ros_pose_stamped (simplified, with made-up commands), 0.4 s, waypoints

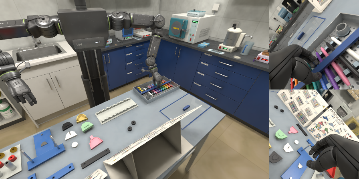R 423 -329 243, 0 1 -100, 91 42 0, 13, tips 13 26 105, 20 52 106, 5 52 105, -8 34 55, -18 33 50. L 308 428 40, -2 8 -100, -99 -17 0, 18, tips 12 -23 104, 19 -54 106, 5 -54 105, -9 -36 47, -18 -35 43. Base. Camera 1027 -72 647, -74 32 -60, 40 92 0
right_pose: {position: {x: 0.4235, y: -0.3289, z: 0.2426}, orientation: {x: -0.537, y: -0.844, z: -0.002, w: 0.004}}
right_gripper: {position: 0.0133}
right_thumb: {thumb_x: 0.0128, thumb_y: 0.0264, thumb_z: 0.1046}
right_index: {index_x: 0.0198, index_y: 0.0521, index_z: 0.1055}
right_middle: {middle_x: 0.0054, middle_y: 0.0524, middle_z: 0.1053}
right_ring: {ring_x: -0.0085, ring_y: 0.0337, ring_z: 0.0554}
right_little: {little_x: -0.0183, little_y: 0.0329, little_z: 0.0497}
left_pose: {position: {x: 0.3083, y: 0.4278, z: 0.0403}, orientation: {x: -0.764, y: 0.644, z: 0.032, w: 0.025}}
left_gripper: {position: 0.0182}
left_thumb: {thumb_x: 0.0115, thumb_y: -0.0233, thumb_z: 0.1043}
left_index: {index_x: 0.0191, index_y: -0.0542, index_z: 0.1055}
left_middle: {middle_x: 0.0048, middle_y: -0.0541, middle_z: 0.1048}
left_ring: {ring_x: -0.0087, ring_y: -0.0359, ring_z: 0.0470}
left_little: {little_x: -0.0184, little_y: -0.0348, little_z: 0.0427}
base: {forward: 0.0000, left: 0.0000, turn_left: 0.000}

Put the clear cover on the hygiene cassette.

right_pose: {position: {x: 0.4231, y: -0.3291, z: 0.2426}, orientation: {x: -0.537, y: -0.844, z: -0.001, w: 0.003}}
right_thumb: {thumb_x: 0.0126, thumb_y: 0.0263, thumb_z: 0.1048}
right_middle: {middle_x: 0.0055, middle_y: 0.0530, middle_z: 0.1058}
right_ring: {ring_x: -0.0085, ring_y: 0.0337, ring_z: 0.0556}
right_little: {little_x: -0.0181, little_y: 0.0331, little_z: 0.0494}
left_pose: {position: {x: 0.3606, y: 0.4428, z: 0.0806}, orientation: {x: -0.769, y: 0.638, z: 0.023, w: 0.021}}
left_gripper: {position: 0.0254}
left_thumb: {thumb_x: 0.0126, thumb_y: -0.0199, thumb_z: 0.1043}
left_index: {index_x: 0.0201, index_y: -0.0581, index_z: 0.1055}
left_middle: {middle_x: 0.0048, middle_y: -0.0588, middle_z: 0.1049}
left_ring: {ring_x: -0.0087, ring_y: -0.0345, ring_z: 0.0538}
left_little: {little_x: -0.0175, little_y: -0.0335, little_z: 0.0482}
base: {forward: 0.0000, left: 0.0001, turn_left: 0.000}
